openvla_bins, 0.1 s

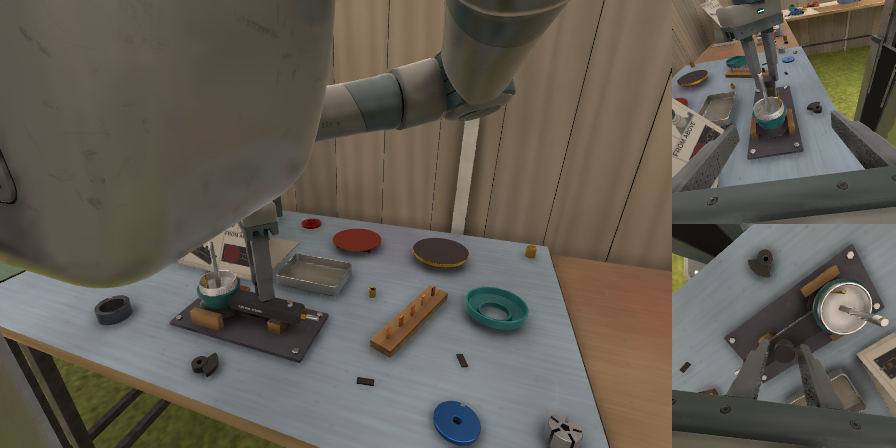R -125 103 601, 4 90 43, -42 -37 83, 41. L -342 49 633, 85 50 -16, -39 40 -83, 128. Base. Camera 431, -2 -91 -42

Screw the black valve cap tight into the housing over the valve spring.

128 128 128 128 128 128 73 128 128 128 128 128 128 255 128 128 128
